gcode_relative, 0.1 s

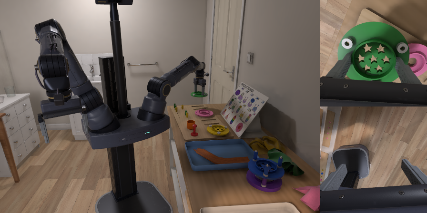R 409 -343 1099, 0 0 -100, 0 -100 0, 110. L -227 752 910, 0 0 -100, 100 -2 0, 85. Base. Camera 1100 -377 1410, -82 46 -34, 50 87 -3

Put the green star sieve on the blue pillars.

T2 G91 G1 X0.0 Y0.0 Z0.0 A0.0 B0.0 C0.0 S75.5
